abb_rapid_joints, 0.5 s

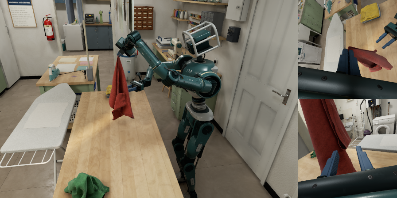R joints 71 47 -91 117 157 39 -82, 554 -55 1149, 84 53 -4, 53 -85 0, 41. L joints 107 17 -49 50 95 -88 -77, 605 63 1451, 37 -70 -62, -73 19 -65, 2. Torso joints 497. Base. Camera 662 1352 1790, -17 -87 -46, -98 18 2
T_ROB_R: MoveAbsJ [71.2,46.8,-90.6,116.9,156.9,39.1,-81.7], vmax, fine, tool0;
T_ROB_R: g_MoveTo 41.0;
T_ROB_L: MoveAbsJ [106.9,16.9,-49.2,50.1,94.9,-87.5,-77.1], vmax, fine, tool0;
T_ROB_L: g_MoveTo 1.7;
Set_torso [496.7];
Set_base [0.0,0.0,0.0];

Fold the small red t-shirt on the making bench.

T_ROB_R: MoveAbsJ [72.9,39.9,-90.7,110.5,159.4,39.8,-82.6], vmax, fine, tool0;
T_ROB_R: g_MoveTo 38.0;
T_ROB_L: MoveAbsJ [106.9,16.9,-49.2,50.1,94.9,-87.5,-77.0], vmax, fine, tool0;
T_ROB_L: g_MoveTo 0.0;
Set_base [0.0,-0.2,0.0];
